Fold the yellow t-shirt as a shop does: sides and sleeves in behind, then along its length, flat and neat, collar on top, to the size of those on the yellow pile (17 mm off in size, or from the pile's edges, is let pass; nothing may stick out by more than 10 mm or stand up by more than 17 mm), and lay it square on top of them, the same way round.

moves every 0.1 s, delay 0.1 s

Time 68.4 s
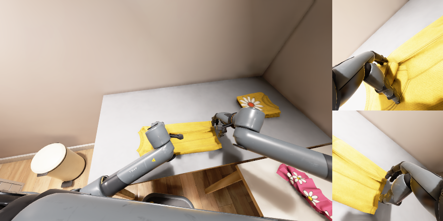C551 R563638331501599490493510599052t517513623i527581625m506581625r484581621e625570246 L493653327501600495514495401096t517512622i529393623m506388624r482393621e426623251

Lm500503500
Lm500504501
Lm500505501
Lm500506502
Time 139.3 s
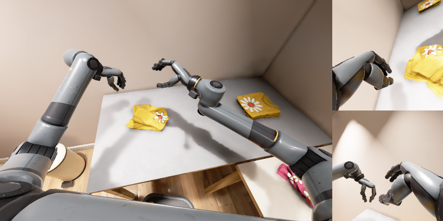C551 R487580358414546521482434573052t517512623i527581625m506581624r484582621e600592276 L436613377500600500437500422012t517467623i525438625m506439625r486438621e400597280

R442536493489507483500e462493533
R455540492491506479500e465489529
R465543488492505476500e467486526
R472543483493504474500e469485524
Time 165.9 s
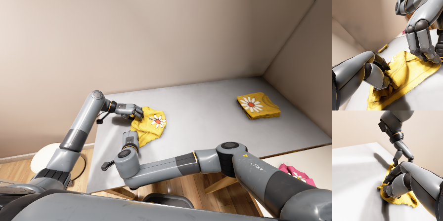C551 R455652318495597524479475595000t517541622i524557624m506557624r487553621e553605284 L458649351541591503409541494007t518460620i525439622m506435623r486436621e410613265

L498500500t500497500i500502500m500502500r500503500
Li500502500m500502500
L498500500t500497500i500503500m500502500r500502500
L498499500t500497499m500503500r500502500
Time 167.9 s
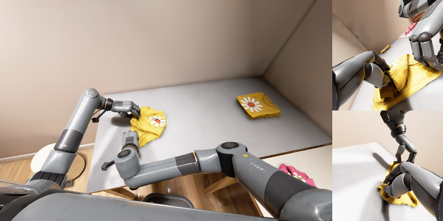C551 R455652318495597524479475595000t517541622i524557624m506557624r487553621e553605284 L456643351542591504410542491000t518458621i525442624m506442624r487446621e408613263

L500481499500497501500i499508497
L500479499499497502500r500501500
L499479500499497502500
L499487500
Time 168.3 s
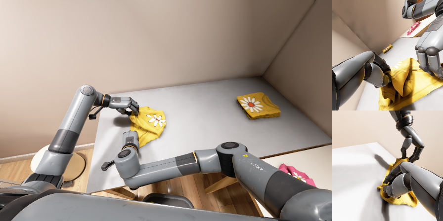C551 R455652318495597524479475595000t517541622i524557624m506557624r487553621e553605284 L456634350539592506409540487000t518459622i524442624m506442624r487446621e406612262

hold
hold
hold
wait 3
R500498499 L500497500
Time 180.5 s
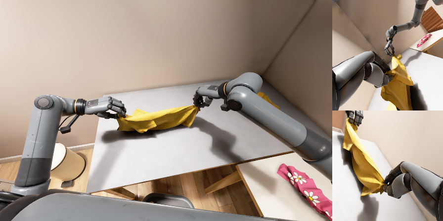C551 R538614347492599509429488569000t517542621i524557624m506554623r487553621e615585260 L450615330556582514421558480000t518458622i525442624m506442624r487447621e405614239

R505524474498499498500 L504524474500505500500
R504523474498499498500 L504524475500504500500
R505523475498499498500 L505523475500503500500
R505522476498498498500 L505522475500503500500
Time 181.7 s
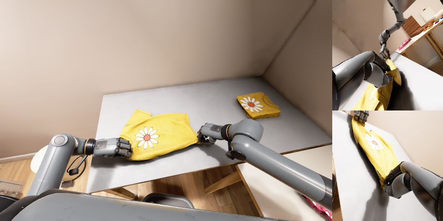C551 R545643315499600501425499566000t517542621i524557624m506554623r487553621e621585233 L456643298556582507418557491000t518458622i525442624m506443624r487447621e414612211

R501504496
hold
hold
L500500500
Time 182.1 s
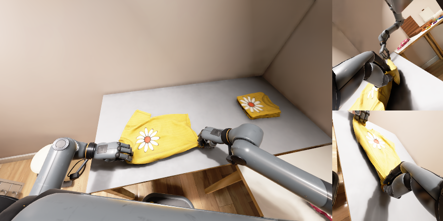C551 R545645313500600500424500565000t517542621i524557624m506554623r487553621e622584231 L456645296556582507418557491000t518458622i525442624m506443624r487447621e415611208

hold
hold
hold
R501506499 L500504499
R501511497 L500507497
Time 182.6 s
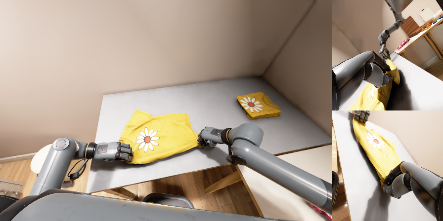C551 R545645313500600500424500565000t517542621i524557624m506554623r487553621e622584231 L456645296556582507418557491000t518458622i525442624m506443624r487447621e415611208

R501512497 L500507496
R501510497 L499506497
R502508498 L499505498
R502505498t502509497 L499503498
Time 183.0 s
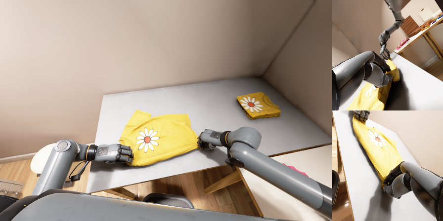C551 R545649312500600500424500565000t517542621i524557624m506554623r487553621e621586230 L456648295556582507418557491000t518458622i525442624m506443624r487447621e416611207

R501502498t501505498i500494498m500501500r500501500 Lt500494498i500506498m500502499r500499500
R501500498t501497501i500500499m500504502r499506500 L499500498t500503500i500500499m500498500r500495500
Rt500487502i501508501m500511502r499511500 Lt499512502i501494501m500493501r499492499
R501499499t500491502i500504501m500506502r499507500 L499500499t500510502i500496501m500496501r499493500
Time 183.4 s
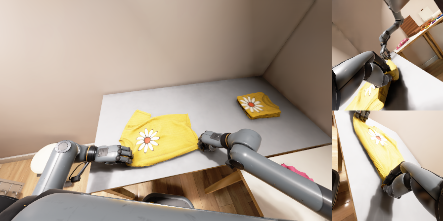C551 R546651311500600500424500565000t517541622i524557624m506555623r487554621e621586229 L456649294556582507418557491000t517458622i524442624m506443623r487445621e416611207

R501499499t500487502i501509501m500509501r499509500 L498499499t500513502i501492501m500492501r499490500
R501497499t500496500i500502500m500502500r500503500 L497499499t500504500i500498500m500498500r500496501
R503493500t500493500i501507500m500507500r499507500 L493498499500500501500t500507500i501493500m500493500r499493500
R504487501500501500500t500499500i500501500m500501500r500501500 L487498499t500501500i500499500m500499500r500499500
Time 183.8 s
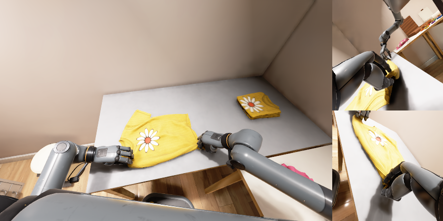C551 R547650311500600500424500565020t517528624i525565625m506565625r486565621e621585228 L455648293556582506418557491020t517471624i525435625m506435625r486435621e416610206

R506481501500503500500t500494500i501505500m500505500r499506500 L481497499499500501500t500506500i501495500m500495500r499494500
R508477501500503500500t500498500i500501500m500501500r500502500 L477496499499499502500t500502500i500498500m500498500r500498500
R507477502500503500500t500493500i501507500m500507500r499507500 L477494500500499502500t500504500i500496500m500496500r500496500
R506480502500504500500t500499500i500501500m500501500r500501500 L480494501500499502500t500501500i500498500m500498500r500499500
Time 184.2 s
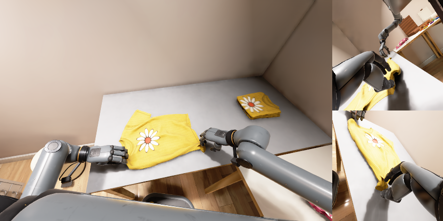C551 R549642311500600500426500568028t517524624i526569625m506569625r485570621e624579228 L448647293554584506417555490028t517476624i526431625m506431625r485430621e413609206

R505486503500505500500t500495500i501505500m500505500r500505500 L483494506499498503500t500503500i500497500m500497500r500497500
R504490505499504500500t500499500i500501500m500501500r500501500 L486492512499496504500
R502491508499504500500t500496500i500504500m500504500r500504500 L487491519499494505500t500503500i500498500m500498500r500497500
R501491512500504500500t500499500i500501500m500501500r500501500 L487490525499492505500i500498500m500498500
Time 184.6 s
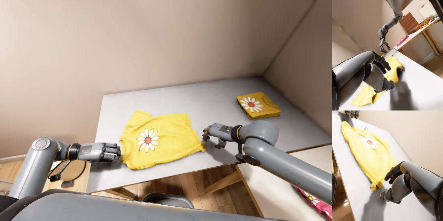C551 R551636313500600500431500572037t517520624i526574625m506573625r485574621e625575228 L440644295551586507415551487034t517478624i526428625m506428625r485428621e410608207

R500493514500505500500t500497500i500503500m500503500r500503500 L487490529498490506500t500503500i500498500m500498500r500498500
R500494516500505500500i500501500r500501500 L488490531498488506500i500498500m500498500
R500495516500505499500i500502500r500502500 L489490530498487506500r500498500
R499495516501505499500 L490491530499487506500t500502500i500499500m500499500
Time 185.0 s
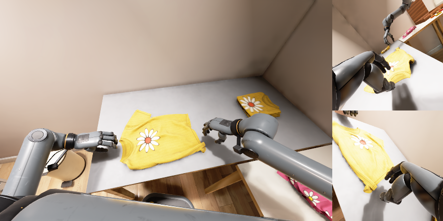C551 R552633319500600500436500577042t516518624i526576625m506576625r485576621e624578231 L434640307542590511414543473039t517481624i526426625m506426625r485426621e407609213

R498497515501505500500 L492493526499487506500t500501500i500499500m500499500
R498498515500505500500 L495496521499487506500
R497499513500505500500 L497498516499488505500
R497500512500505500500 L498499514498488504500t500501500
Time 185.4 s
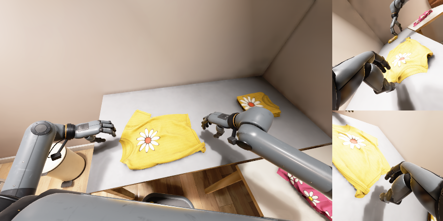C551 R551631325500600500442500581043t516517624i526577625m506577625r485577621e622582237 L430637319531594516417535456041t517482624i526424625m506424625r485424621e405609217

R497500512501504500500 L499500512498488504500
R497499511501504500500 L499500512498487503500e507504500
R497500511500505500500 L499500511498487503500
R496500511500505500500 L500500511498487503500i500499500m500499500r500499500
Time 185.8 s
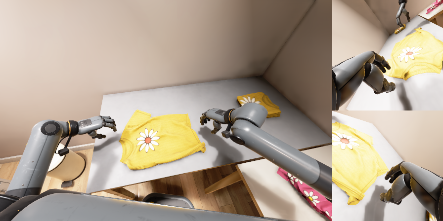C551 R550631331500600500447500585043t516517624i526577625m506577625r485577621e620587241 L428637325523596518425529440042t517483624i526424625m506424625r485424621e406611218

R496501512501505500500 L500500511497487503500
R496501511501505500500 L500500511497487503500
R495501511500505501500 L500500510496486503500
R495501510500505500500 L501500510496486503500
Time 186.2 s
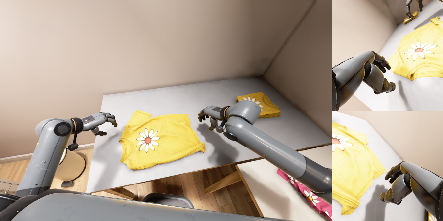C551 R548632335500600501454500589043t516517624i526577625m506577625r485577621e617591245 L428637329515597517437523426043t517483624i526424625m506423625r485423621e409612219

R495502510501505500500 L502500509497486502500
R495503511501505500500 L502500509497486502500
R494503511500504500500 L502500508496485502500
R494503510500504500500 L503500508496485502500e515510509
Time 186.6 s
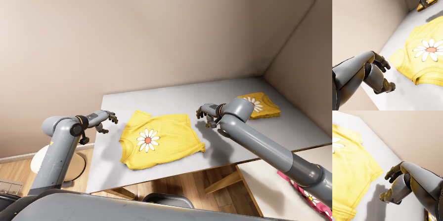C551 R546632340500600501461499592043t516517624i526577625m506577625r485577621e613594249 L428637334508599514454517413043t517483624i526423625m506423625r485423621e412615221

R493504510501505500500 L504500507496485502500e516510510
R493505510501505500500 L504500506496485502500e515509510
R492505509501505500500 L505500505495484501500
R492506509501505500500 L506500505496484501500
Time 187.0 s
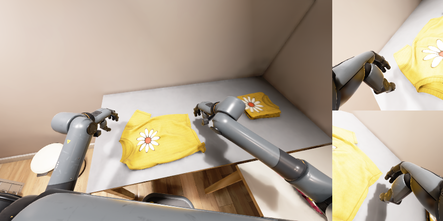C551 R542634345500600501467499595043t516517624i526577625m506577625r485577621e609598253 L429637336503600509475510404043t517483624i526423625m506423625r485423621e418619225

R492507510500505500500 L507500504496484501500
R492507509500505500500 L507500503496485501500
R495504505 L504500502497490501500
hold
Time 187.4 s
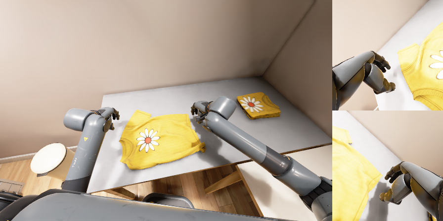C551 R539637349500600501475499597043t516517624i526577625m506577625r485577621e605601257 L432637338501600504499504400043t517483624i526423625m506423625r485423621e425622230

hold
hold
R493504500500501500500 L509505497500498500500
R486508501500502500500 L517509494500495500500
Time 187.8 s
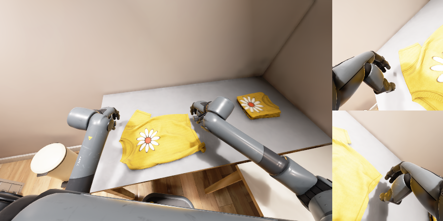C551 R539637349500600502475498597043t516517624i526577625m506577625r485577621e604602257 L432637338500600503502503400043t517483624i526423625m506423625r485423621e426623231

R484510501501503500500 L519511493500495500500e506500491
R485510500 L517512494500495500500e497497492
R487511499500502500500 L515512495499495500500e499498494
R488511500 L513512495499496500500
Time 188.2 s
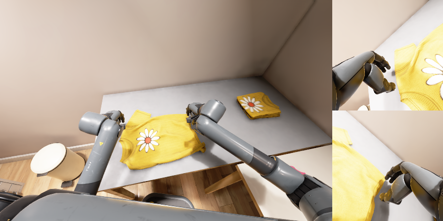C551 R532641349500600502479498598043t516517624i526577625m506577625r485577621e599605259 L440642336500600503510503400043t517483624i526423625m506423625r485423621e428623227

R491512500500501501500 L510513496500496500500
R493511500 L508513498500496500500
R494512500 L506512498500497500500e499500498
R495513500 L505513499500497500500e495499498
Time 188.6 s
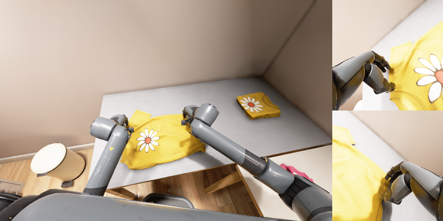C551 R528646349499600502480498598043t516517624i526577625m506577625r485577621e596608259 L444647334499600502516502401043t517483624i526423625m506423625r485423621e431623225

R497513500 L503513499e495498498
R498511500 L502512499500499499500e495498498
R499509500 L501509500500499500500e496499499
R500508500 L500507500
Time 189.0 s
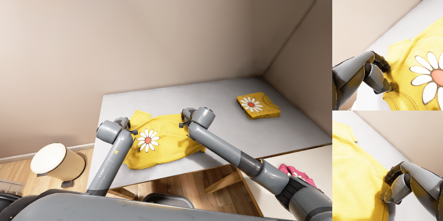C551 R527652349499600502480498598043t516517624i526577625m506577625r485577621e594609258 L446652334500600502519502402043t517483624i526423625m506423625r485423621e429622224

R500506500 L500505500
R500504500 L500504500
L500504500
R501503500t501499500
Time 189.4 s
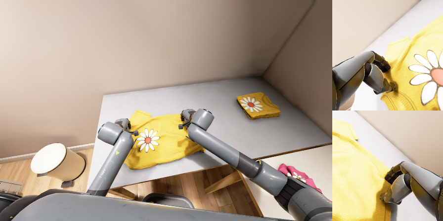C551 R526654350499600502480498598043t516517624i526577625m506577625r485577621e594610259 L446654334499600502519502402043t517483623i526423625m506423625r485423621e428622224

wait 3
Rt501501500i500498500m500498500r500498500 L500503500t501499501i500502500m500502500r500502500
Rt501503500i500497500r501493500 L500502500t501496500i500503500m500501500r501506500
R500502500t501510499i500494499m500497499 Lt501490499i500506499m500503499
Rt501516497i499491498m500495498 Lt501483497i499509498m500505499r500505500
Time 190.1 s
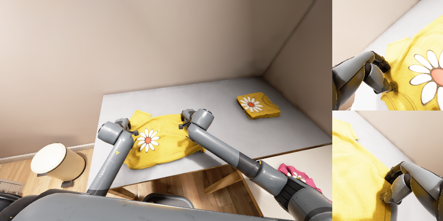C551 R526654349499600502480498598041t516518623i526576625m506575625r485575621e594610259 L446654334499600502519502402041t517482624i526425625m506424625r485425621e428622225

Rt501516497i499491498m500495498r500497500 Lt501484497i499509498m500505499r500503500
Rt501511498m500495499r500497500 Lt501488498i499507499m500505500r500504500
Rt501507499i500495500m500496500r500496500 Lt501493499i500506500m500505500r500504500
Rm500496501r500496500 Lt500497500r500505500
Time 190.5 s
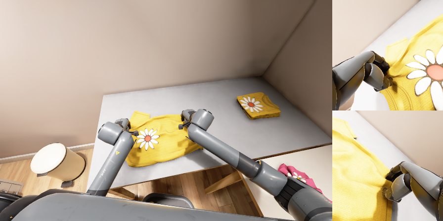C551 R526654349499600502480498598018t518534621i525566623m506570623r485569621e594610258 L446654334499600502519502402017t518466621i525434623m506430623r485431621e428622224

Rt500504499i500496500m500496500r500496500 Lt500496499i500504499m500504499r500505500
Rt500504500i500496500m500496500r500496500 Lt500499500i500503500m500503500r500505500
Rt500504499i500496499m500496499r500496500 Lt500496499i500504499m500504500
Rt500504499i500496499m500496500r500496500 Li500503500r500503500
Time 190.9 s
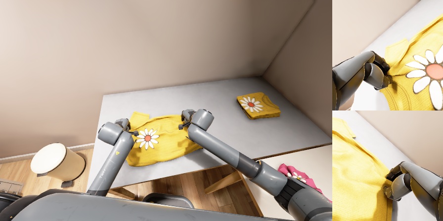C551 R526654349499600502480498598009t518538620i525562623m506565623r486564621e594610258 L446655334499600502519502402009t518462621i525439623m506435623r486437621e428622224

Rt500505499i500496499m500496500r500497500 Lt500495499i500504499m500503500
Lt500495499m500503500r500503500
Ri500496499r500498500 Li500504500
Rt501505499m500498500r500497500 Lt500495499m500503500r500503500
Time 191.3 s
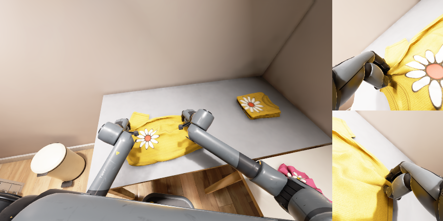C551 R526654349499600502480498598003t518541620i525559623m506561623r486560621e594610258 L446655334499600502519502402002t518459620i525442623m506439623r486440621e428622224

Ri500495499m500497499 Li500505499
Lt501494498i500505498m500503499r500503500
Rt500506498i500494499m500497499r500498500 Li500506498m500503499
Lt501493498
hold
Rt501507498
